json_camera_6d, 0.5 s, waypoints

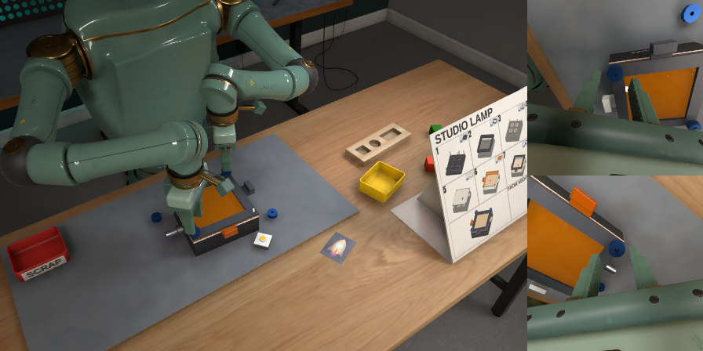R -146 93 939, 0 73 69, -21 67 -71, 38. L -90 -38 1077, 0 72 69, 12 69 -72, 38. Base. Camera 828, -1 -73 -69
{"right": {"position": [-0.146, 0.093, 0.939], "rotation": [0.978, 0.144, -0.148, -0.206, 0.670, -0.713], "gripper": 0.038}, "left": {"position": [-0.090, -0.038, 1.077], "rotation": [0.993, -0.082, 0.091, 0.122, 0.685, -0.718], "gripper": 0.038}, "base": [0.000, 0.000, 0.000]}

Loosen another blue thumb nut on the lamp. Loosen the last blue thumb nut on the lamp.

{"right": {"position": [-0.148, 0.115, 0.958], "rotation": [0.970, 0.165, -0.179, -0.244, 0.664, -0.707], "gripper": 0.038}, "left": {"position": [-0.092, -0.015, 1.097], "rotation": [0.996, -0.056, 0.063, 0.084, 0.689, -0.720], "gripper": 0.038}, "base": [0.000, 0.000, 0.000]}
